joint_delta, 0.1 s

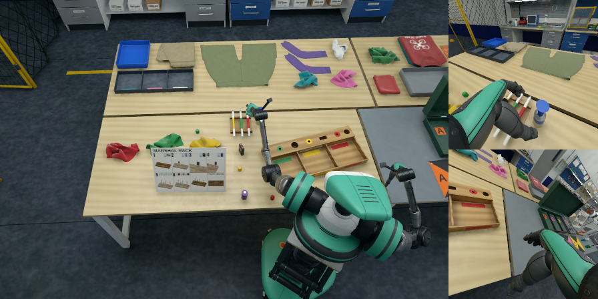R joints 50 37 -25 130 40 -114 45, 451 -168 256, 0 0 -100, 100 0 0, 96, tips 15 -12 123, 21 106 124, 4 106 125, -13 107 122, -28 104 102. L joints 33 30 39 89 5 -80 47, 503 664 203, 56 -9 -83, -17 -99 -1, 82, tips 15 1 125, 23 -97 125, 7 -95 125, -10 -40 66, -21 -39 59. Torso joints 258. Base. Camera -669 169 1725, 45 29 -84, 54 -84 0

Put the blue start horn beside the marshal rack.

R500500500499500500500500 L500487497448473558527496t500498500i500500500m500501500r500500500l500500500 B500500500
